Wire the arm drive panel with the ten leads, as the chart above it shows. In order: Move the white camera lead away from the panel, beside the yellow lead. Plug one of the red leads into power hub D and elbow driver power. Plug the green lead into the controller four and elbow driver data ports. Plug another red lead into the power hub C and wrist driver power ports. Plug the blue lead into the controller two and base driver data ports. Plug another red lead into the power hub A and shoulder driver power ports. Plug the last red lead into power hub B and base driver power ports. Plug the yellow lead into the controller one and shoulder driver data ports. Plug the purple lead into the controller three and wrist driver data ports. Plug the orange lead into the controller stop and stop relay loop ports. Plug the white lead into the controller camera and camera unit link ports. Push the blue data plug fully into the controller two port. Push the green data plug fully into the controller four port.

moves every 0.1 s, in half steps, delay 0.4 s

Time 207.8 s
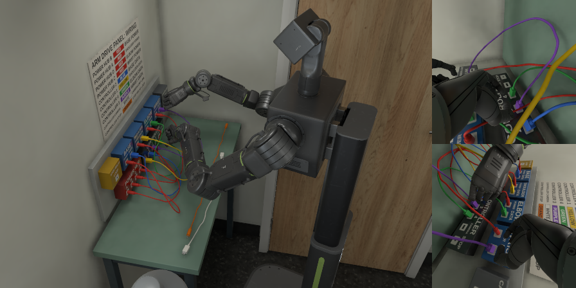C537 R448723616440567544442501419009t515524591i514555592m505536562r491534555l482533550e555715606 L448750587426567509487500401009t514476590i514445592m506464562r492466555l482467550e493719488

R544492467499548499500 L545478455500476500500
R572496465500542500500 L542480455500476500500
R595500462500534500500 L540480458500478500500
R602504466500524500500 L534484460500480500500
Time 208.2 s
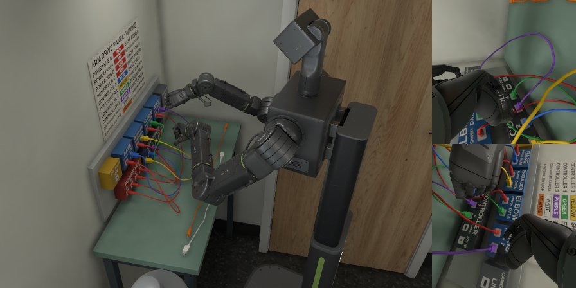C537 R452722612454568557422500437009t515524591i514555592m505536562r491534555l482533550e557720602 L457746583427568503496500400009t514476590i514445592m506464562r492466555l482467550e497723485

R595504470500518500500e555536479 L530486467499482501500
R574504477501512499500 L523490475499486501500
R552502482500510497500 L516492482499490501500
R531502489 L508494489500494500500
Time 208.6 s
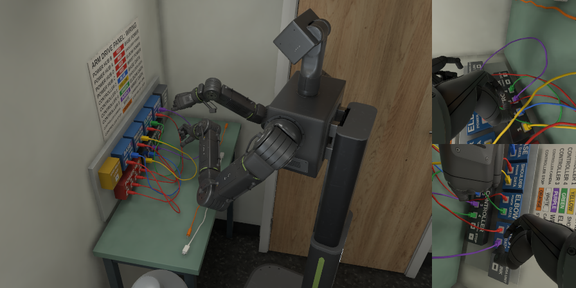C537 R463721607467568565410499456009t515524591i514555592m505536562r491534555l482533550e560726596 L464743576427569495508500400009t514476590i514445592m506464562r492466555l482467550e501727483

hold
hold
L503498497
hold
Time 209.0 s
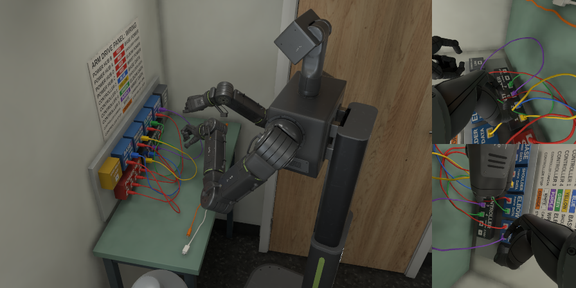C537 R475722603472568568407499463009t515524591i514555592m505536562r491534555l482533550e569731593 L467741572428568489515500401009t514476590i514445592m506464562r492466555l482467550e504729481

hold
B500500501
B500501508
B500504522
B499507539
B499509553
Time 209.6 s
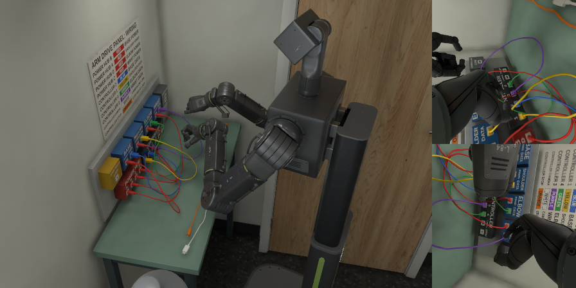C537 R476722603473569568407500463009t515524591i514555592m505536562r491534555l482533550e569731593 L467741571428568488516500401009t514476590i514445592m506464562r492466555l482467550e504729481

B499510563
B499511570
B499512572
B499512571
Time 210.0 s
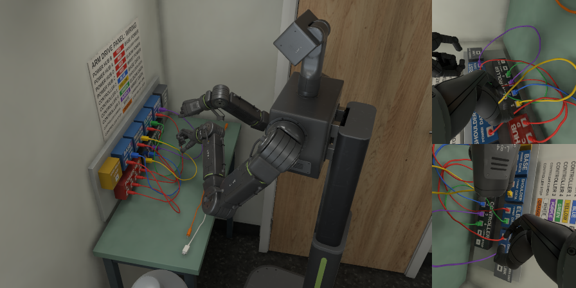C537 R468722593468569565410500456009t515524591i514555592m505536562r491534555l482533550e563731590 L462741561429568483524500403009t514476590i514445592m506464562r492466555l482467550e505729475

B498511565
B499509555
B499507542
B500504527
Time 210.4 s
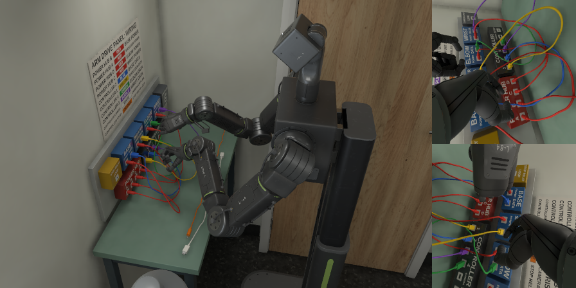C537 R451722563455569558421500438009t515524591i514555592m505536562r491534555l482533550e545731580 L451741530434568469543500410009t514476590i514445592m506464562r492466555l482467550e511729456

hold
hold
hold
hold
